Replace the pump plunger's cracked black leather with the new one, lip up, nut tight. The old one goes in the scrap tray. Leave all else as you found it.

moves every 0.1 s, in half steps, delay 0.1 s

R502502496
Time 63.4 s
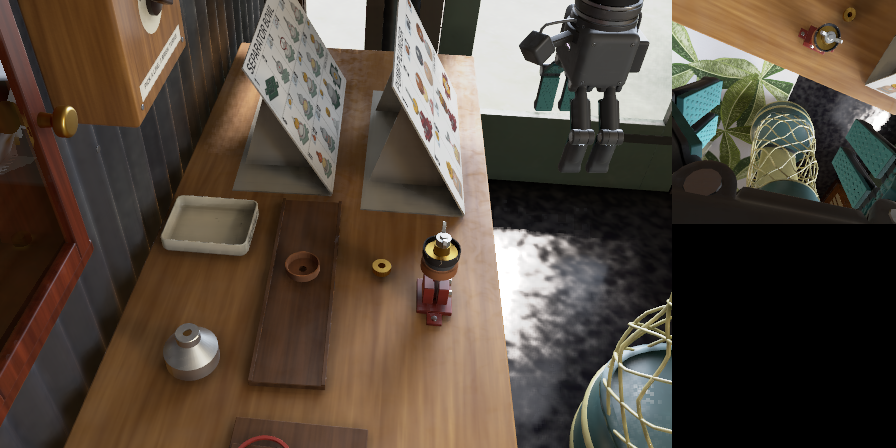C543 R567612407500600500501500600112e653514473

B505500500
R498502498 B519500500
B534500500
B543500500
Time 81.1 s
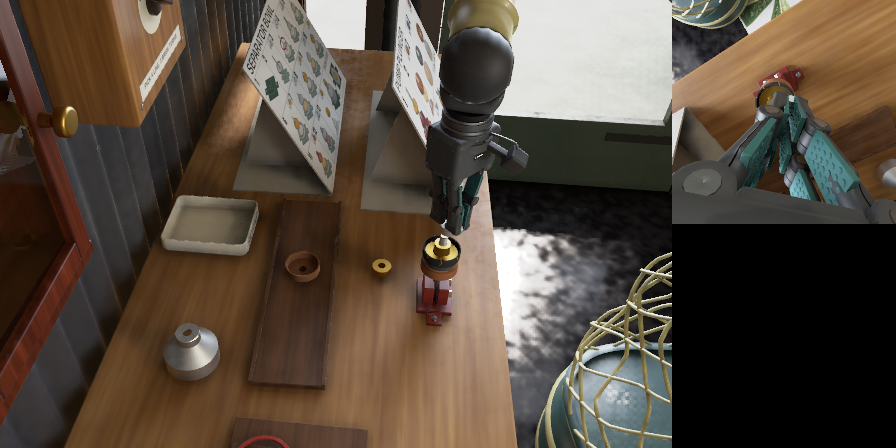C543 R540654416500600500425500434004e572565521

R501520384500466500500e479526450
R501552394498468500500e477538454
R501582416498474500500e474548470
R501606446498482500500e474554492
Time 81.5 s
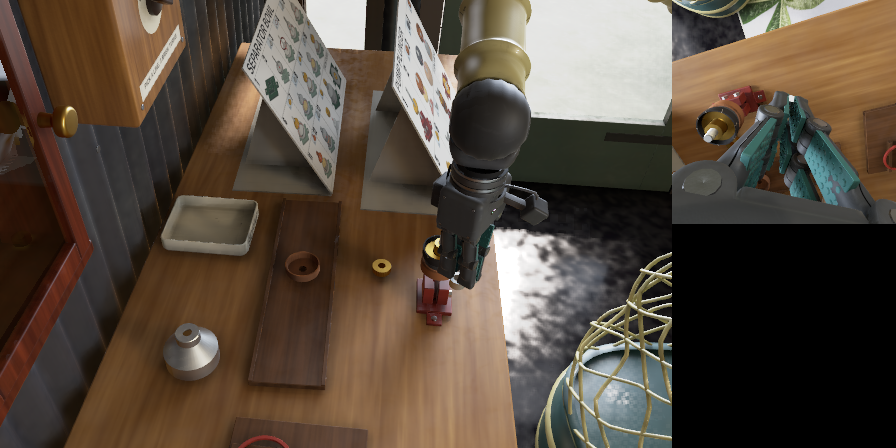C543 R541663395501600501442501418004e566574501

R498614470498490502500e478550510
R498598486e484538526
R500570496e490524536
R500538500500500500500
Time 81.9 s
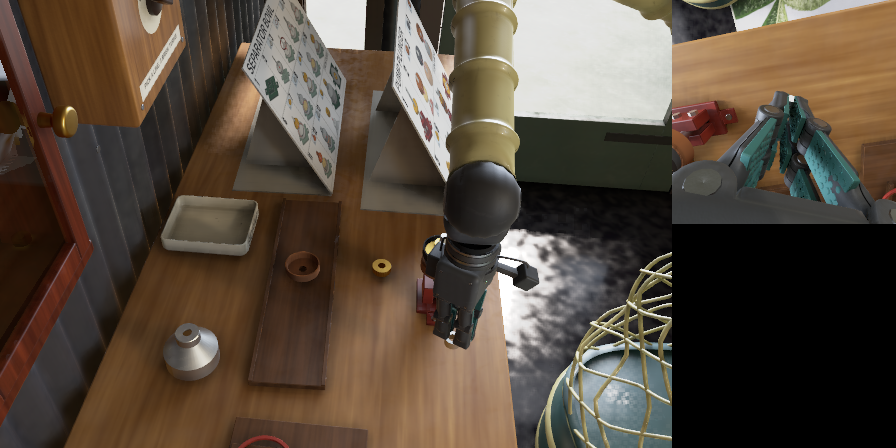C543 R541683391500600500446500416004e562584495

hold
hold
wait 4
R500504500
hold
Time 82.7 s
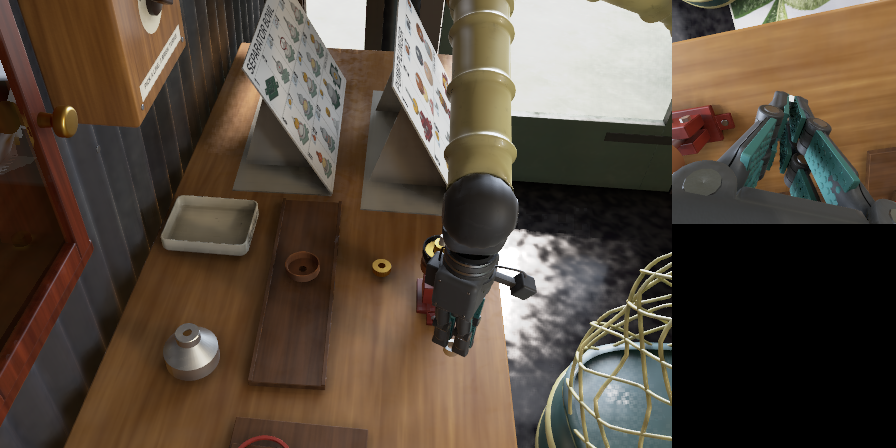C543 R541685391500600500446500416004e562585495

hold
hold
R498522498
R498540498
R498546498
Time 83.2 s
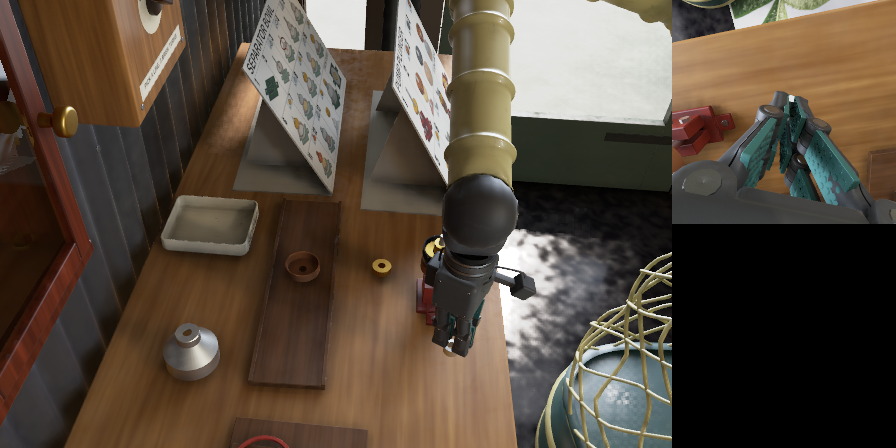C543 R541687391500600500446500416004e561587494

R498538496e494512540
R500530498
R500524500500500500524
R498514498
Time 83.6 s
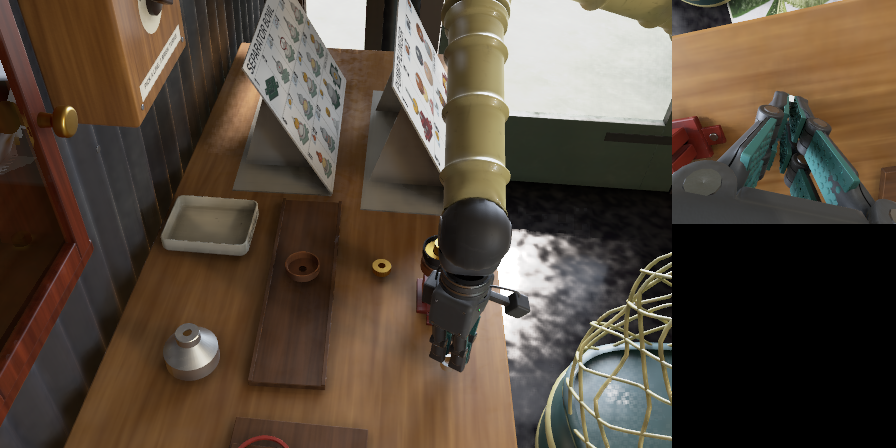C543 R541695391500600500446500416004e560590493

hold
hold
hold
hold
R500486498500504500500
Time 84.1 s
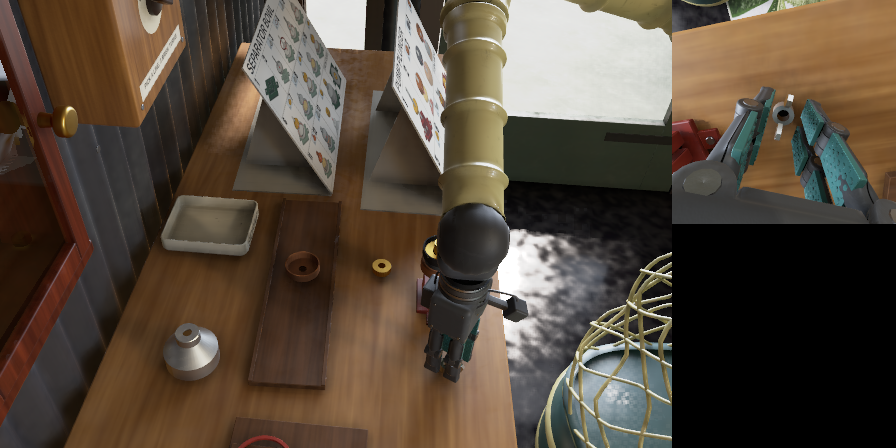C543 R541696391500600500446500416030e560591493

R500468498500512500500
R498454500500536500505e513454548
R500450502500560500504e517446546
R498444504502580500500e524432544
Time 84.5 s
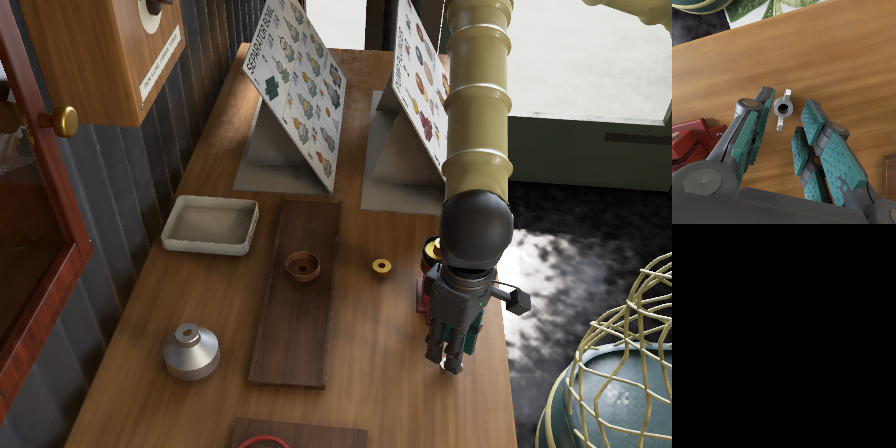C543 R541688391500600500431500428035e563583494

R500440508502590500500e530424542
R500440512502594500500e535420546
R498442516500596498504e537422548
R498446522500596498500e541420552
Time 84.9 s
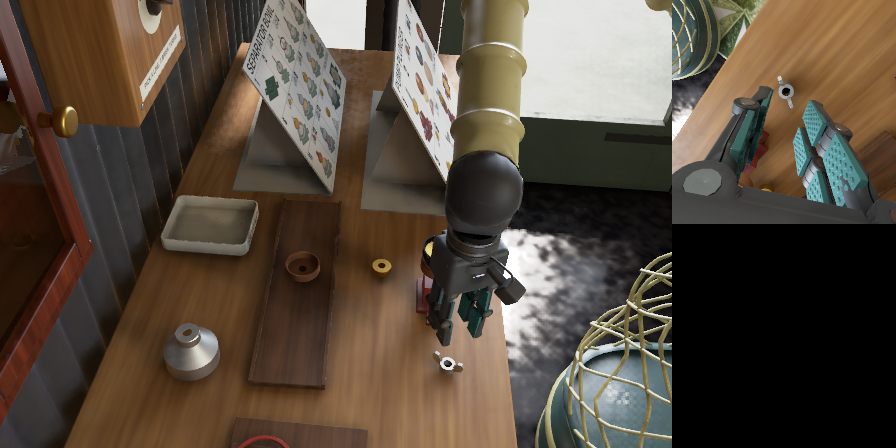C543 R541675394500600500401500486035e569568494

R498450528500596498503e543420554
R500454534502594500500e547422557
R498458540502596500500e551424559
R497466550502596498500e553426561
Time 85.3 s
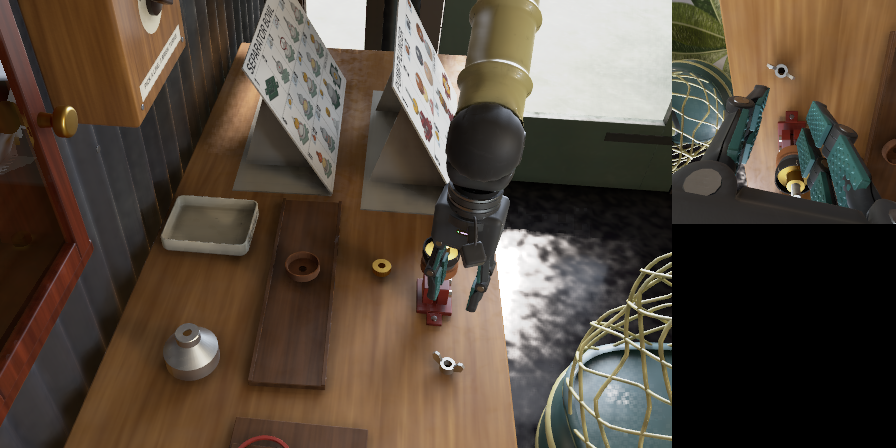C543 R541663401499600500417500555041e579553497

R497470558500594498504e555426565
R497476566500592500500e557430569
R497486572502588500500e557438567
R497500568502574498500e547452563
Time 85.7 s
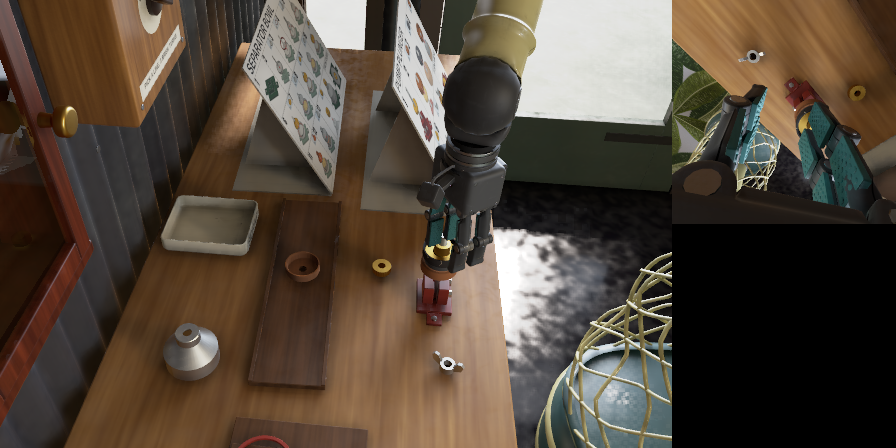C543 R540657414500600500472500596045e589540501

R497514554500554498497e533468556
R496540532500532500500e512490542
R498560514502516500500e494506530
R498560504e488512526
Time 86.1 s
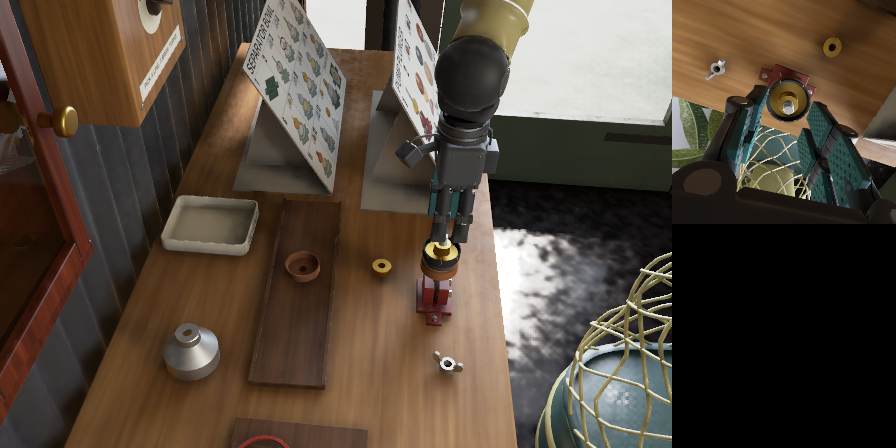C543 R540662425500600499508501600042e591538502

R498544500502500500470e492508530
R500524498
hold
hold
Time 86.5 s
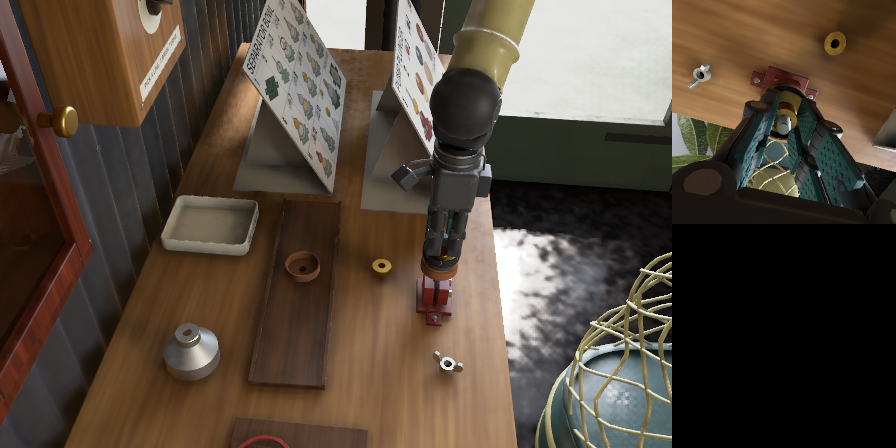C543 R540670425500600500509500600020e589540500

hold
hold
R498482498
R498460498
R500442498
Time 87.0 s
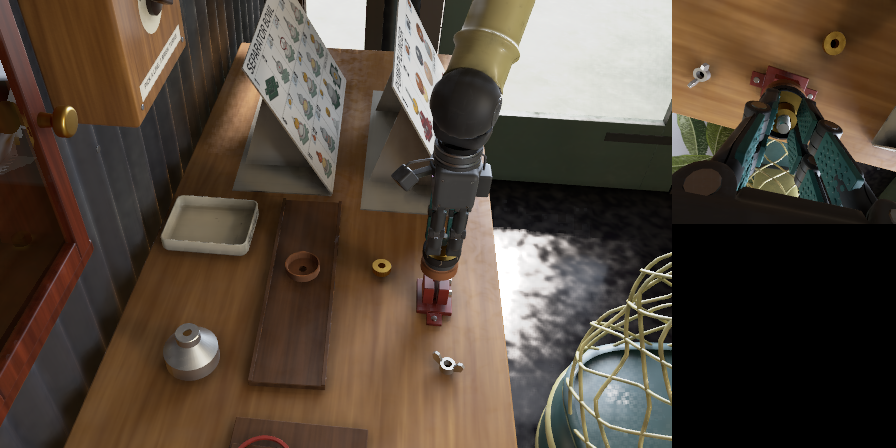C543 R540667425500600500509500600020e591538501

R496440494e525476560
R478450474e512490542
R461466452e494506516
R443484425e478522490
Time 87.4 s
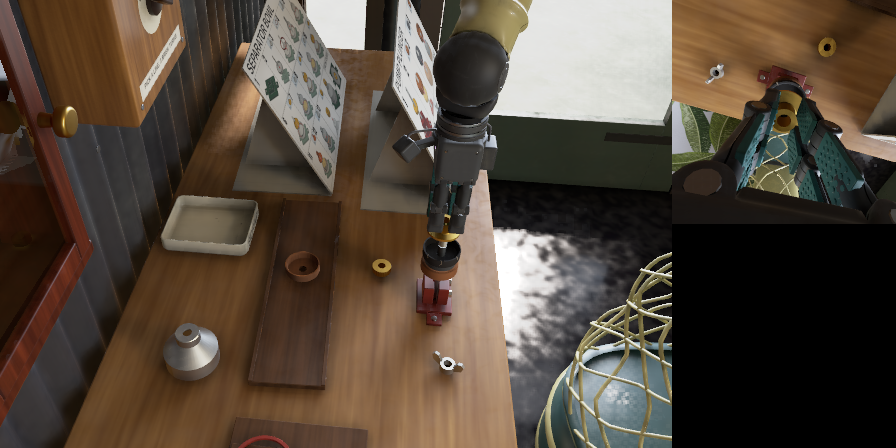C543 R537655422500600500509500600020e592537500

R431496409e468536472
R425512405e462546464
R427526407e462550462
R437556421e460554468
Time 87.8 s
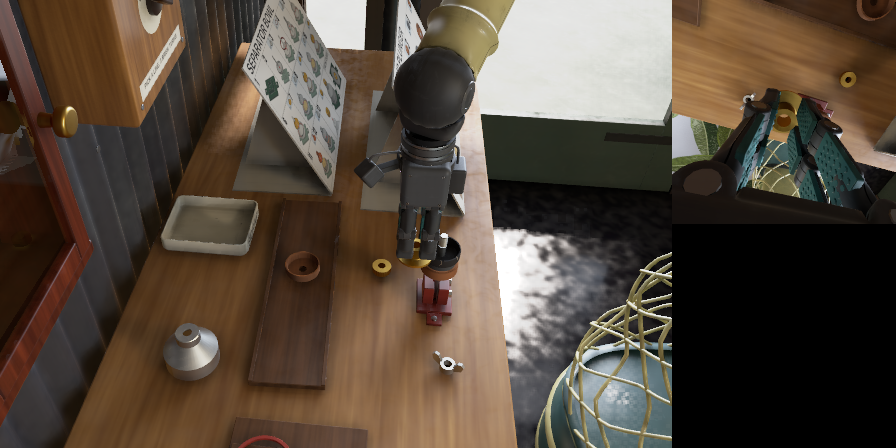C543 R523655403501600501509499600020e583549483

R451584439e462556480
R466604460e466552496
R480608478e470544508
R492592492e478526522
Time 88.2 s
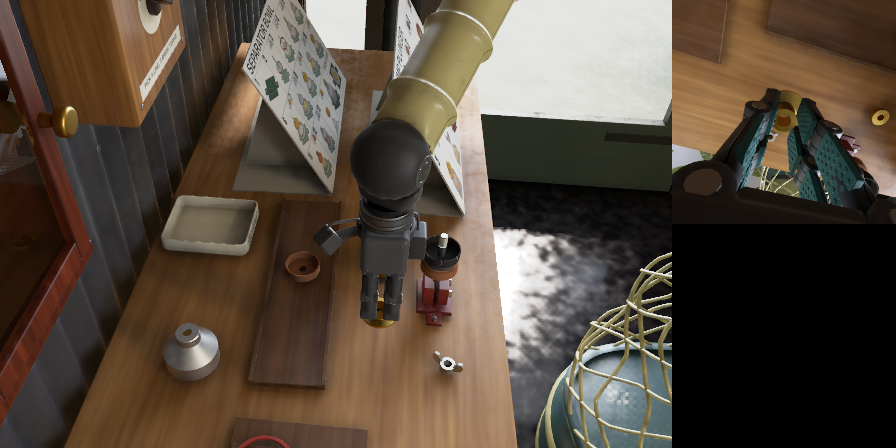C543 R514673391501600501509499600020e575565472

R498566498
R500536500
hold
hold
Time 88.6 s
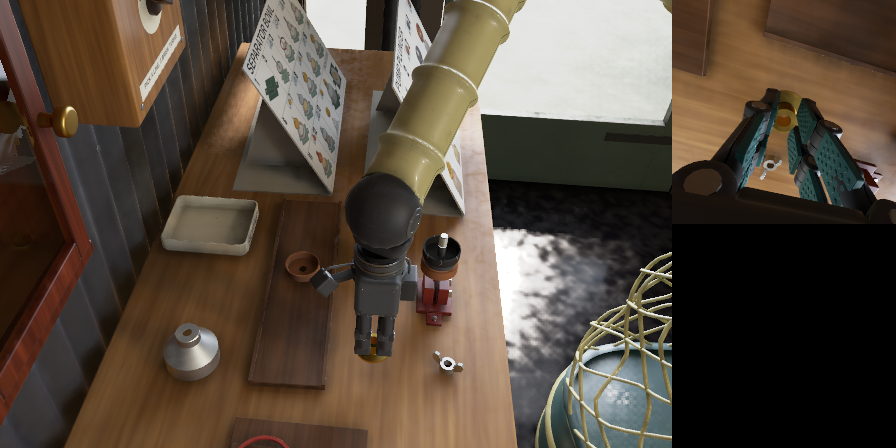C543 R513685391500600500509500600020e573569470

hold
hold
R498522498
R498540498500502500500
R498546498
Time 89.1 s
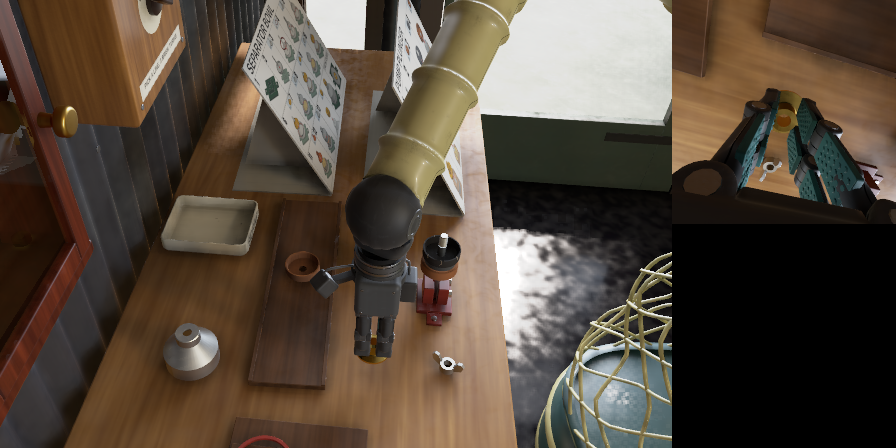C543 R513687391500600500509500600020e573571469

R498540498
R498530498
R498524498500500500522
Re494490542
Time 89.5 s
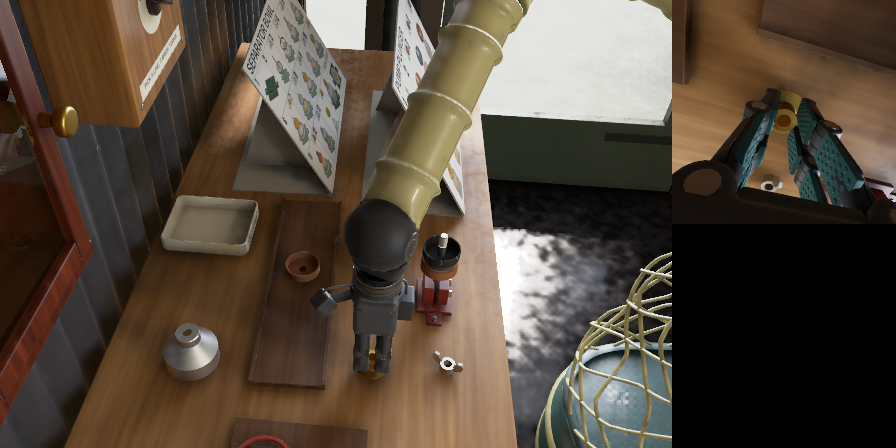C543 R513695391500600500509500600021e571574467

R500506500
R500504500
hold
hold
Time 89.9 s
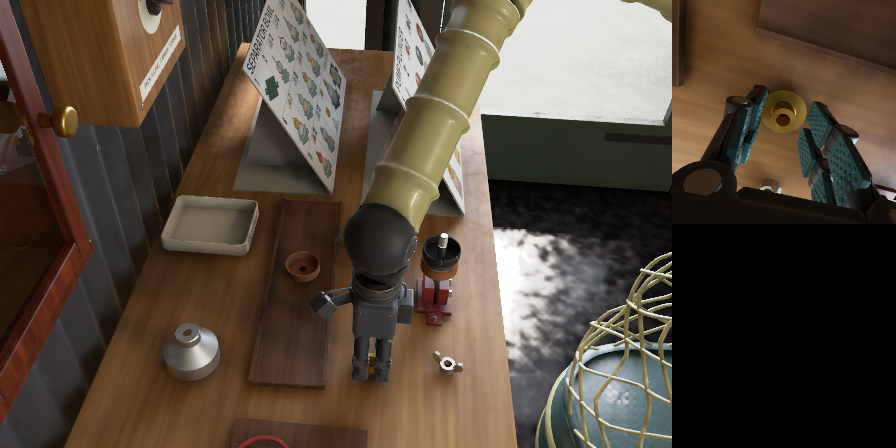C543 R513696391500600500509500600042e571575468

R498502498
hold
hold
R498482498
R500458500500500500504
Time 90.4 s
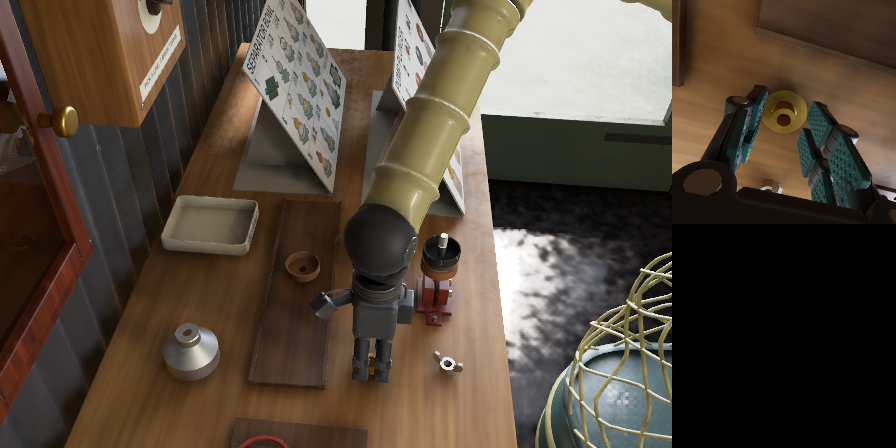C543 R513694391500600500509500600042e571574468

R502430504
R506412508500500500505e521430566
R516402518e527422578
R528402534500500500508e535412588
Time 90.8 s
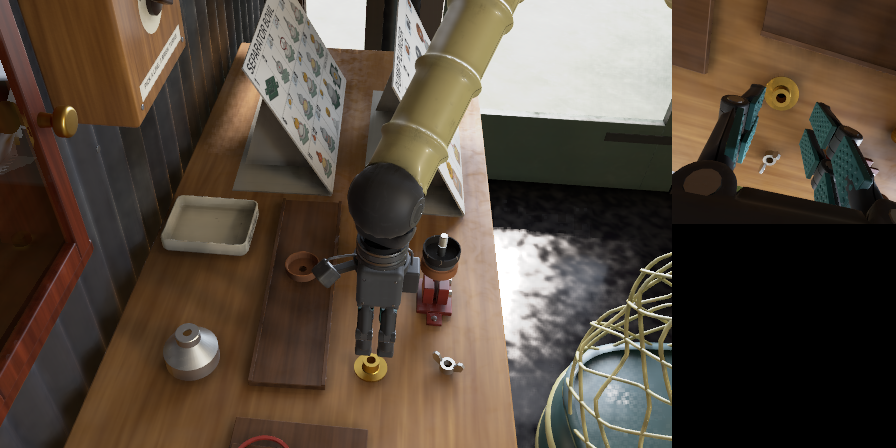C543 R515676393500600500509500600047e576563474

R541412550e543408600
R551426563502500500510e545412611
R559448575e547418617
R565466583502500498510
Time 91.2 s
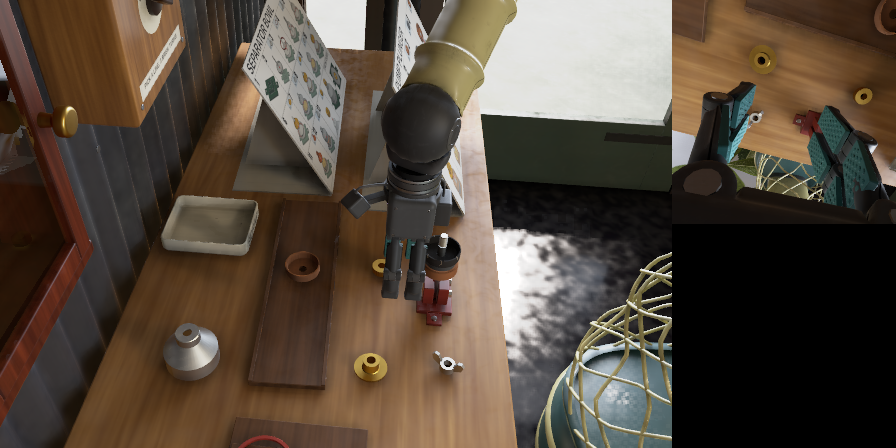C543 R526660407499600500510500600065e585546488

R567482581
R561496575
R543520556e525476592
R528542536e505496570
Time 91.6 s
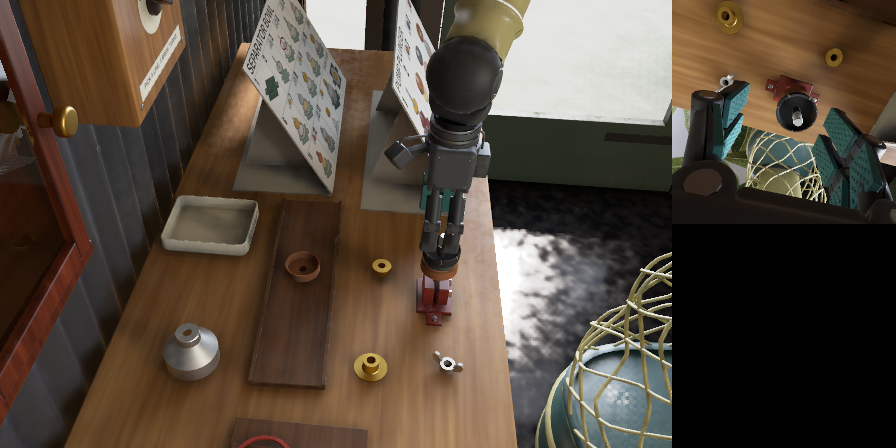C543 R538658422499600500509500600075e593536501

R514562516
R504570502500500498504
R500562498
R498544500500500500473
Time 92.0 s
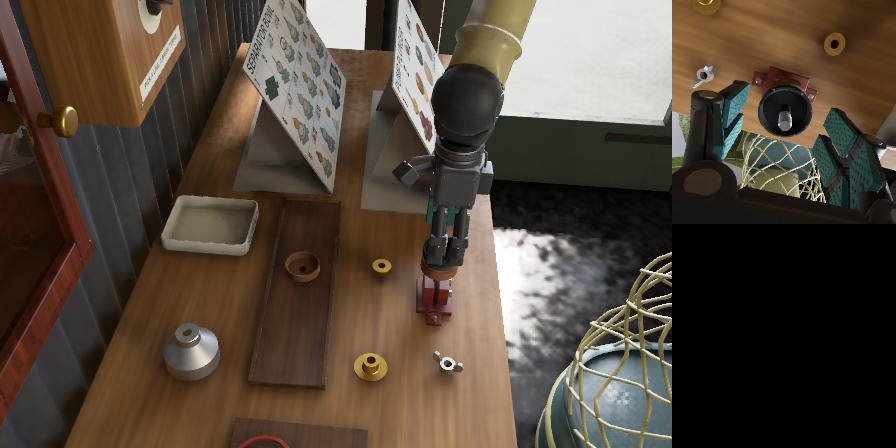C543 R540671424500600500509500600079e589540499

R500522500
R500508498
hold
hold
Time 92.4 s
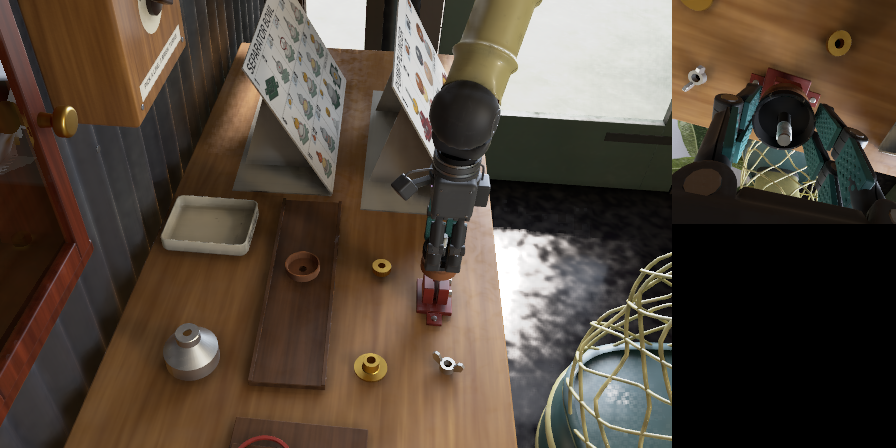C543 R540674425500600500509500600054e588541498

hold
R500502500500500500493
hold
hold
hold
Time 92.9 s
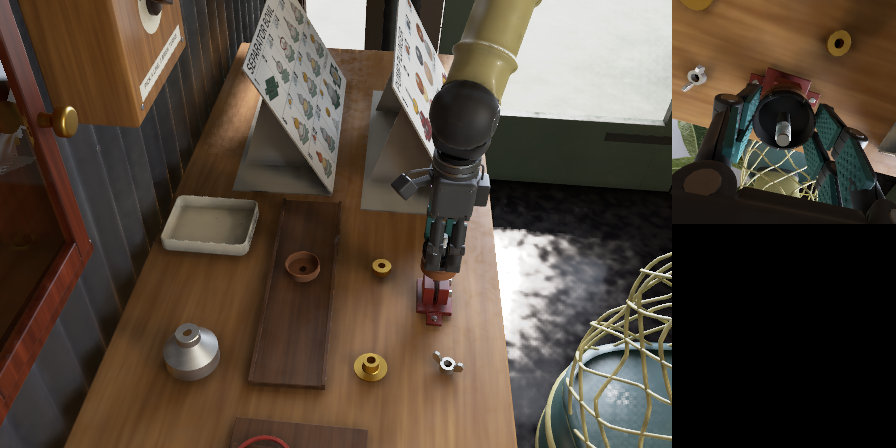C543 R540674425500600499509501600054e588541498

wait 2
R498482498e509490552
R498460498e517480558
R498442498e525472560
R494436500502500502500e529472562
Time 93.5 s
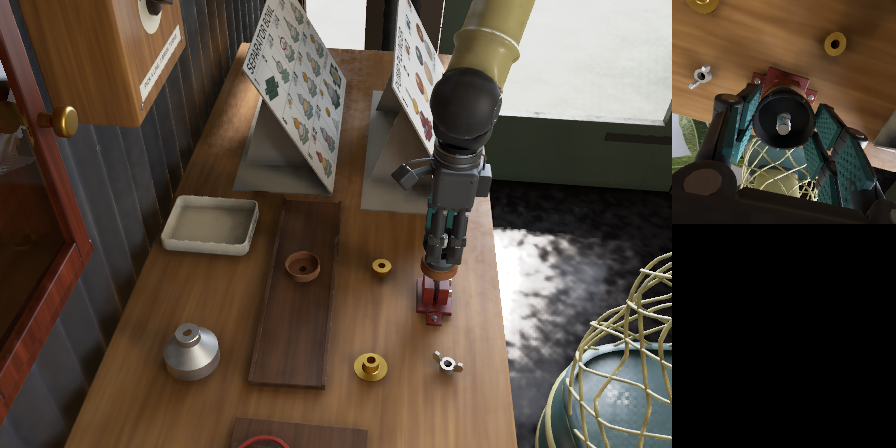C543 R540666425500600499509501600054e591538501

R474442508502500502500e523480564
R448454519502500504500e515488564
R422474533500500506500e499504566
R402490541500500508500e485516566
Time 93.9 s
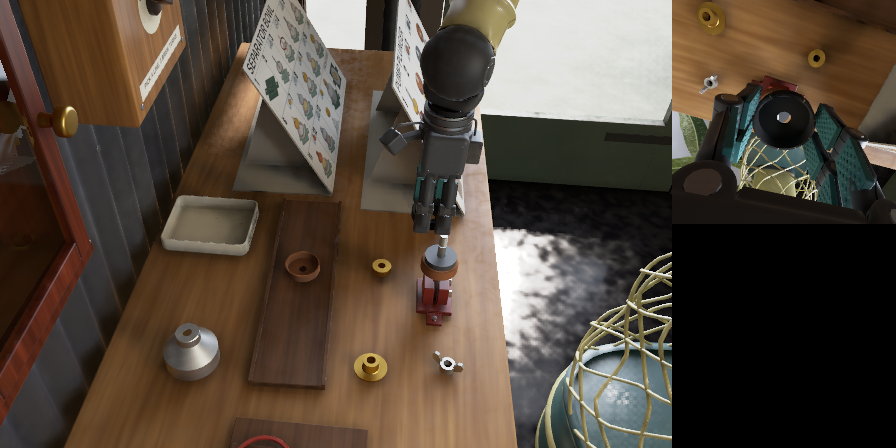C543 R530656429497600500509500600054e592537506

R393502545502500508500e477526562
R394512543502500508500e475532556
R394522543502500508500e473536552
R396528543500500508500e471540550
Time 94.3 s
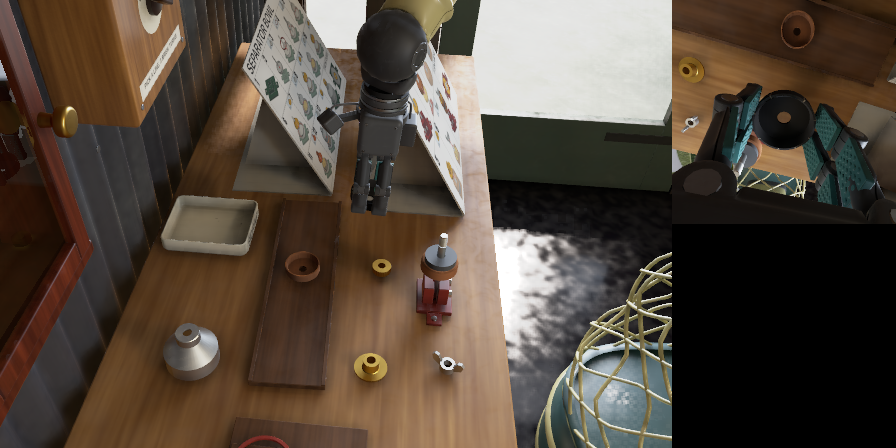C543 R507657439492600501509500600054e585545509

R398534543500500508500e469544548
R398540543502502508500e468548544
R400542543502502510500e466550542
R400544541502500510500e466554540
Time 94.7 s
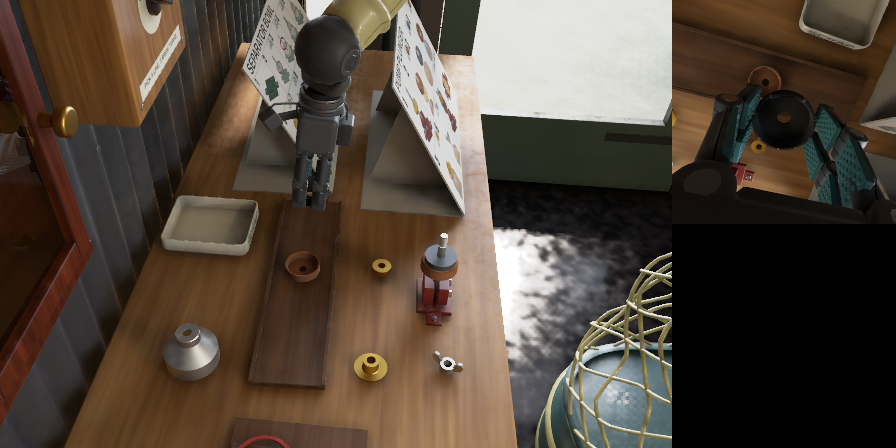C543 R485665448488599501510500600054e576556511

R400546541502500508500e466560536
R402548541502500508500e466564534
R408554537500500510500
R418556533500500510500
